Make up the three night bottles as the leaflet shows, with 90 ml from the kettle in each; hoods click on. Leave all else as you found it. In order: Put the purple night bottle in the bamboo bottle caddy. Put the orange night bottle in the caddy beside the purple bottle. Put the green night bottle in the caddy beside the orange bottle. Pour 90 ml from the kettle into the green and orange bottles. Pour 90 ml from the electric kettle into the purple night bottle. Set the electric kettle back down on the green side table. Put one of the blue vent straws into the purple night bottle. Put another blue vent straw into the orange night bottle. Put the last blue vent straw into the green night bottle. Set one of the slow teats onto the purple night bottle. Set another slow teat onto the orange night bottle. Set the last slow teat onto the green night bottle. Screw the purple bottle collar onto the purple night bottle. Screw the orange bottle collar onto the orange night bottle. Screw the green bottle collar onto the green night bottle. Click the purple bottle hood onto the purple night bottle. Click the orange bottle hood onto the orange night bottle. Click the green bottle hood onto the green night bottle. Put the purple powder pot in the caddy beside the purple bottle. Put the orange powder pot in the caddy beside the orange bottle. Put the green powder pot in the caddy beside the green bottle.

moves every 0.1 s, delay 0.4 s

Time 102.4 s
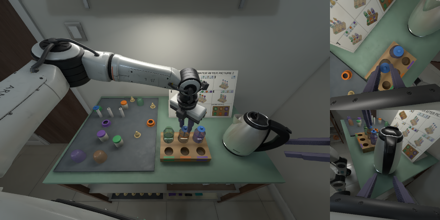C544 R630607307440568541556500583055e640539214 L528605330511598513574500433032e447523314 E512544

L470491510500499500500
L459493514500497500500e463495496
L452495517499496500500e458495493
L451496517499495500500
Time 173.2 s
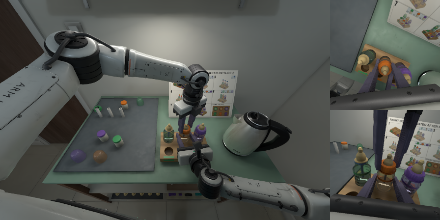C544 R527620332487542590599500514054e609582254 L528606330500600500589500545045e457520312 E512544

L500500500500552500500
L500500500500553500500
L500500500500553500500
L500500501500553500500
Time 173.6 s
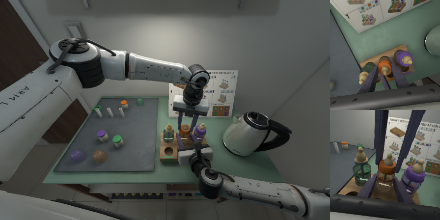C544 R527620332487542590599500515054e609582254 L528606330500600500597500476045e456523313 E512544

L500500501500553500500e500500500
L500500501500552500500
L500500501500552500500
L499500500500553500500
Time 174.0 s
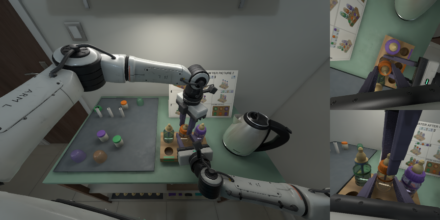C544 R527620332487542590599500515054e609582254 L528606330500600500540500408045e456526313 E512544

L499500501500553500500
L499500501500553500500
L500500501500553500500
L500500501500552500500
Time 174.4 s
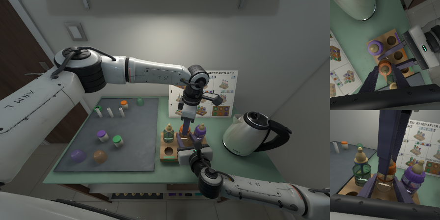C544 R527620333487542590599500515054e609582254 L528607330500600500462500408045e456527314 E512544

L500500501500552500500
L500500501500553500500
L500500501501553500500
L500500501501553500500
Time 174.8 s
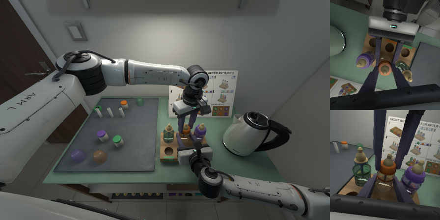C544 R527620333487543589599500515054e609582254 L528607330500600500406500465045e455529314 E512544

L500500501500553500500
L500500501500549500500
L501500500500530500500
L501500500501510500500
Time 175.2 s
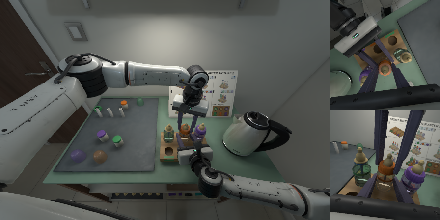C544 R528620333487543590599500514054e609582254 L528607330500600500410500544045e455531314 E512544

hold
L500500500500500500500
hold
hold
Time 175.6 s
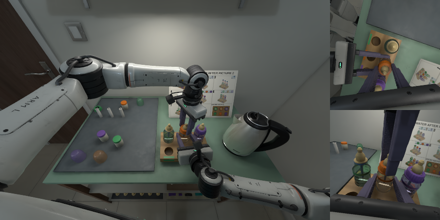C544 R528620333487542590599500514054e609582254 L528607330500600500456500590045e455532314 E512544

hold
hold
L501500501500500500511
hold
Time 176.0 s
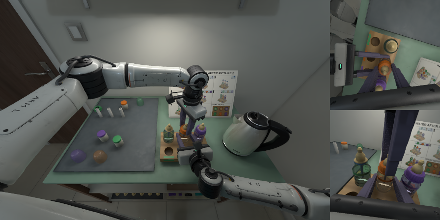C544 R528620333487542590599500514054e609582254 L528607330500600500457500590045e455532314 E512544

hold
hold
L500500499500497500500
L500500499500480500500e501496500
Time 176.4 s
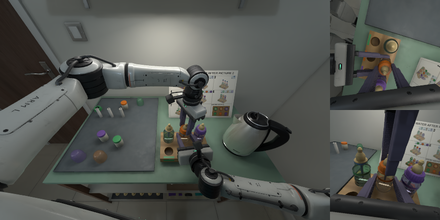C544 R528620333487542590599500514054e609582254 L528607330500600500457500590045e455532314 E512544

L499500500500461500500
L500500500500451500500
L500500500500447500500
L500500500500448500500
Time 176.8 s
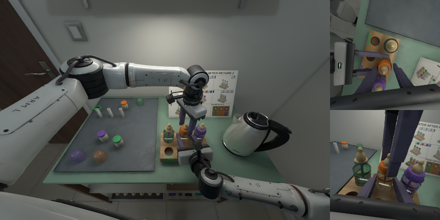C544 R527620333487542590599500515054e609582254 L528607330500600500455500590056e455532314 E512544

L500500500500450500500
L500500500500449500500e501493499
L500500500500447500500
L500499500500448500500
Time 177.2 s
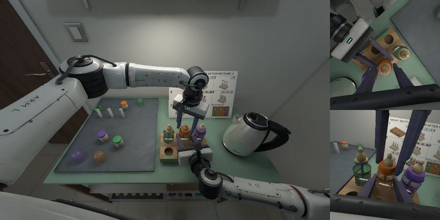C544 R527621332487542590599500515054e609582254 L528608330500600500408500540056e455531314 E512544

L500500500500451500500
L500500500500452500500
L500500500500452500500
L500500500500449500500
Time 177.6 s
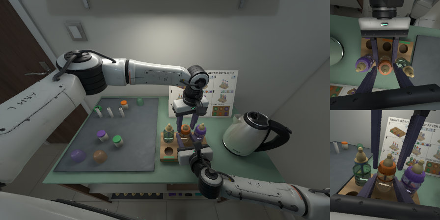C544 R527620332487542590599500515054e609582254 L528607330500600500407500463056e456528314 E512544

L500500500500447499500
L500500500500448499500
L499500500500454500500
L500500500500473500500
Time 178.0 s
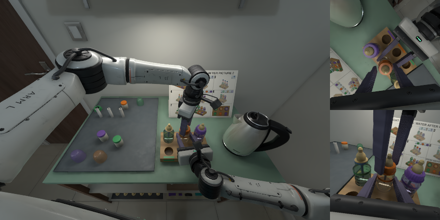C544 R527620332487542590599500515054e609582254 L528607330500600500450500414056e456527314 E512544

L500500500500491500500
hold
L500500500
hold
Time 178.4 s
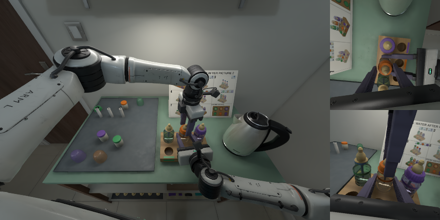C544 R527620332487542590599500515054e609582254 L528607330500600500533500406056e456526314 E512544

hold
hold
hold
hold
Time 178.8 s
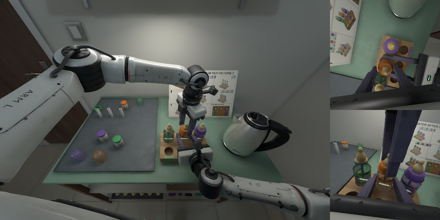C544 R527620332487542590599500515054e609582254 L528607330500600500541500409056e456526314 E512544

L500500500500500500483
hold
hold
hold
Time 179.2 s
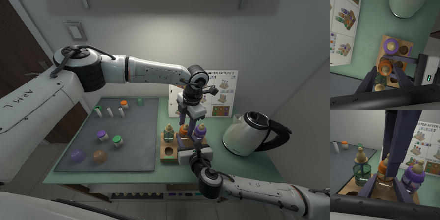C544 R527620332487542590599500515054e609582254 L528607330500600500540500409056e456526314 E512544

hold
hold
L500500500500508500500
L500500500501528500493
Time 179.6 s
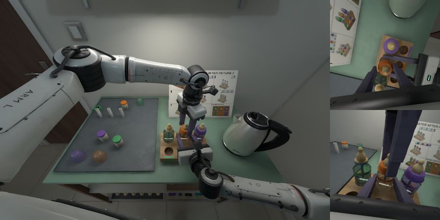C544 R527620332487542590599500515054e609582254 L528607330500600500540500409056e456526314 E512544

L499500500501544500504
L499500500500550500500
L500500500500551500500
L500500500500551500500e501500500
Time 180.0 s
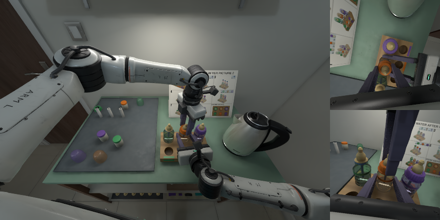C544 R527620333487542590599500515054e609582254 L528607330500600500539500408045e456526314 E512544

L500500500500551500500
L500500500501551500500
L500500500501551500500
L500500500500551500500
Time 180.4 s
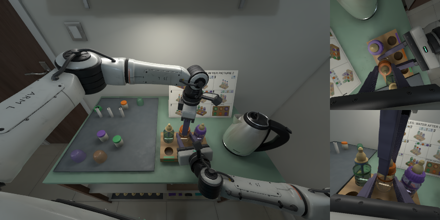C544 R527620333487542590599500515054e609582254 L528607330500600500474500403045e455528314 E512544

L500500500500551500500
L500500500500551500500
L500500500500551500500
L500500500500551500500
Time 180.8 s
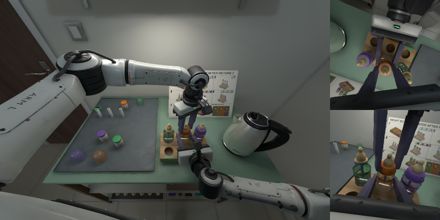C544 R527620333487542590599500515054e609582254 L528607330500600500409500459045e455529314 E512544

L500500500500547500500
L500500500500538500500
L500500500500527500500
L500500500500515500500
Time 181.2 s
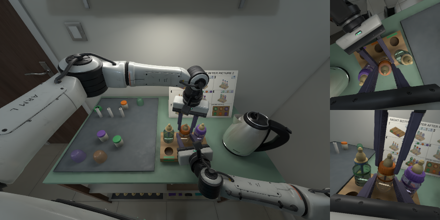C544 R528620333487542590599500514054e609582254 L528607330500600500406500535045e455531314 E512544

hold
hold
hold
hold
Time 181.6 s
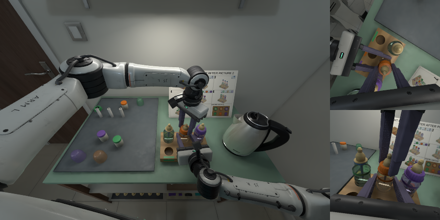C544 R528620333489542590599500513054e608583254 L528607330500600500437500577046e455532314 E512544

hold
hold
hold
hold
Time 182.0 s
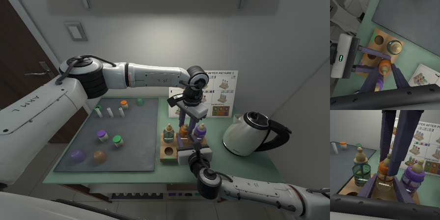C544 R528620333488542590599500513054e608583254 L528607330500600500442500581045e455532314 E512544

hold
hold
hold
hold
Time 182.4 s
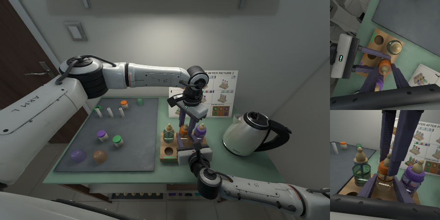C544 R528620333488542590599500513054e608583254 L528607330500600500442500581045e455532314 E512544

hold
hold
hold
hold
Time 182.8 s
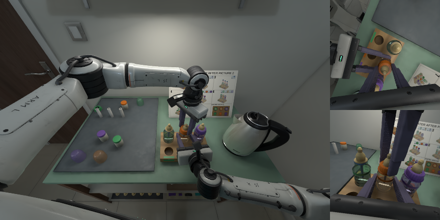C544 R528620333488542590599500513054e608582254 L528607330500600500442500582045e455532314 E512544

hold
hold
hold
hold
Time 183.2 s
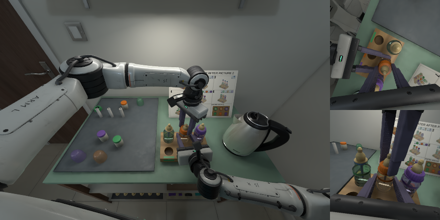C544 R528620333488542590599500513054e608582254 L528607330500600500442500582045e455532314 E512544

hold
hold
hold
hold
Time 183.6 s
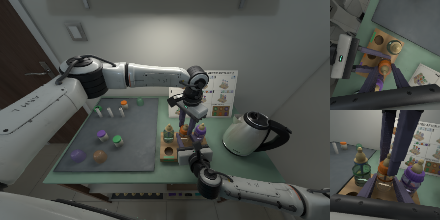C544 R528620333488542590599500513054e608582254 L528607330500600500442500582045e455532314 E512544

hold
hold
hold
hold
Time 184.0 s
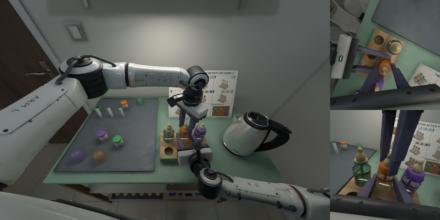C544 R528620333488542590599500513054e608582254 L528607330500600500442500582045e455532314 E512544

hold
hold
hold
hold
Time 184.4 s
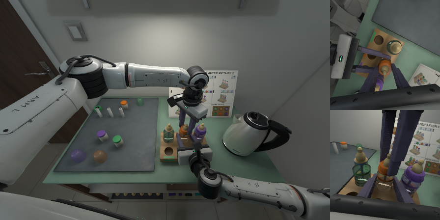C544 R528620333488542590599500513054e608582254 L528607330500600500442500582045e455532314 E512544

hold
hold
hold
hold
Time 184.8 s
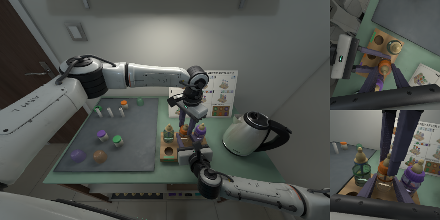C544 R528620332488542590599500513054e608582254 L528607330500600500442500582045e455532314 E512544

hold
hold
hold
hold
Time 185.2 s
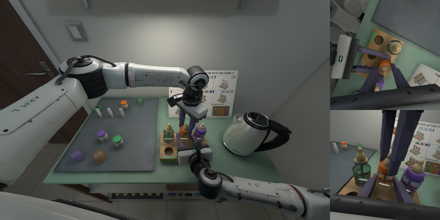C544 R528620332488542590599500514054e608582254 L528607330500600500443500582045e455532314 E512544

hold
hold
hold
hold
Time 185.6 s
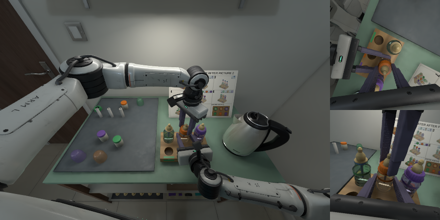C544 R528620332488542590599500514054e608582254 L528607330500600500443500582045e455532314 E512544

hold
hold
R500500500500499500510 L500500500500501500519
R500500500500499500509
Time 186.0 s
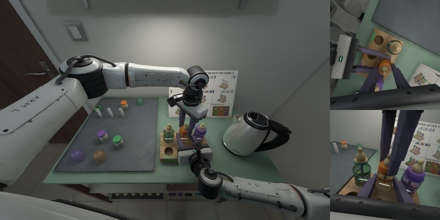C544 R528620332488542590599500514054e608582254 L528607330500600500443500582045e455532314 E512544

hold
hold
hold
hold
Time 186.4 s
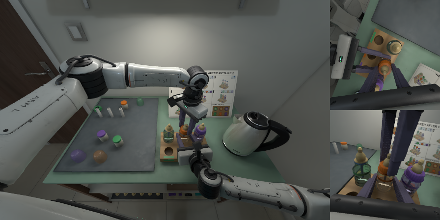C544 R528620332488542590599500514054e608582254 L528607330500600500443500582045e455532314 E512544

hold
R500500494 L500491500
R502500485 L499476500
R503500478 L493469501500498500500
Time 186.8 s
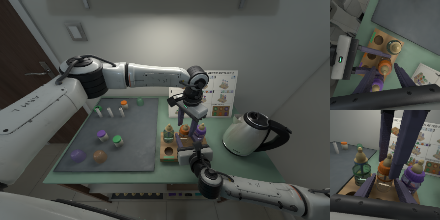C544 R528620333487542590599500514063e609582254 L528607330500600500443500582064e455532314 E512544

R504500475 L487473503499495501500
R498501477e501503494 L478478507499491501500e483485500
R490500483 L469482510499487501500
R481500489 L460488514498479502500
